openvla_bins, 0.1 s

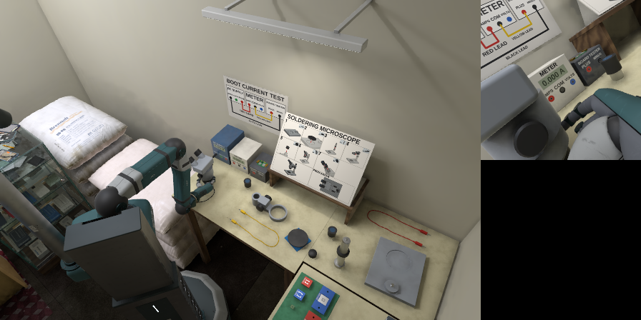R -188 103 1725, -5 -51 86, 99 -12 -1, 41, tips 15 10 125, 15 87 126, 6 45 62. Base. Camera 2156, -9 -69 -72

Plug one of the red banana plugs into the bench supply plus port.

126 128 129 128 127 127 69 128 123 128 128 133 128 128 128 129 128 128 128
